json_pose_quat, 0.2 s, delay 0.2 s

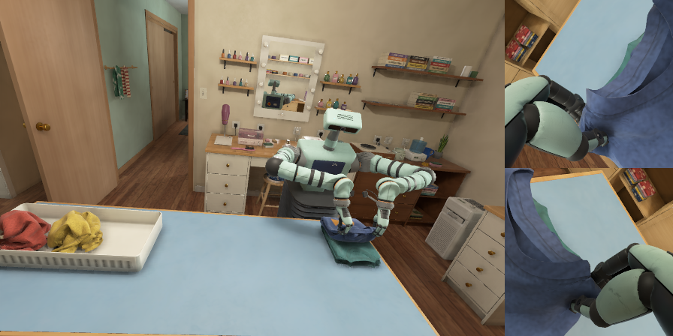R 547 -71 917, -21 -5 -98, 95 21 -21, 0, tips 14 33 104, 18 48 106, 6 44 104. L 546 89 916, -20 4 -98, -96 20 21, 3, tips 15 -32 104, 18 -47 105, 7 -48 105. Base. Camera 1297 -572 1514, -91 11 -41, 7 99 11
{"right": {"position": [0.547, -0.071, 0.917], "rotation": [0.067, -0.623, -0.775, 0.083], "gripper": 0.000, "thumb": [0.014, 0.033, 0.104], "index": [0.018, 0.048, 0.106], "middle": [0.006, 0.044, 0.104]}, "left": {"position": [0.546, 0.089, 0.916], "rotation": [0.067, 0.628, -0.771, -0.080], "gripper": 0.003, "thumb": [0.015, -0.032, 0.104], "index": [0.018, -0.047, 0.105], "middle": [0.007, -0.048, 0.105]}, "base": [0.000, 0.000, 0.000]}

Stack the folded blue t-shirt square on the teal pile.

{"right": {"position": [0.566, -0.070, 0.893], "rotation": [0.066, -0.623, -0.775, 0.082], "thumb": [0.019, 0.071, 0.079], "index": [0.016, 0.020, 0.090], "middle": [0.004, 0.033, 0.098]}, "left": {"position": [0.565, 0.089, 0.892], "rotation": [0.066, 0.629, -0.771, -0.079], "gripper": 0.000, "thumb": [0.019, -0.069, 0.080], "index": [0.015, -0.021, 0.090], "middle": [0.004, -0.036, 0.098]}}
